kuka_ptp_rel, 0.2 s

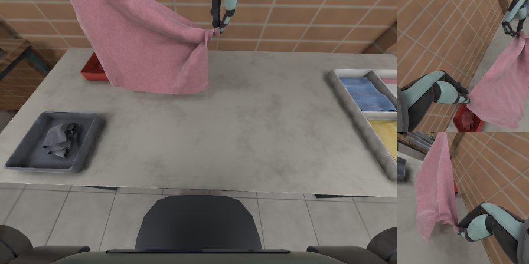R joints 131 61 -94 95 127 -62 44, 560 -49 281, -7 9 -99, 80 59 0, 0, tips 8 38 102, 15 45 105, 4 43 105. L joints 124 78 -70 86 133 -100 47, 564 245 390, 1 2 -100, -92 40 0, 0, tips 10 -37 105, 18 -41 105, 2 -40 106. Torso joints 159. Base. Head 0 49. Camera 191 1 451, 46 0 -89, 0 -100 0

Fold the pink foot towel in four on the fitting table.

R: PTP_REL {A1 -2.55, A2 0.57, A3 0.27, A4 0.42, A5 0.44, A6 3.09, A7 1.25}
L: PTP_REL {A1 2.55, A2 -3.05, A3 0.09, A4 -1.14, A5 -1.80, A6 -2.79, A7 -1.26}
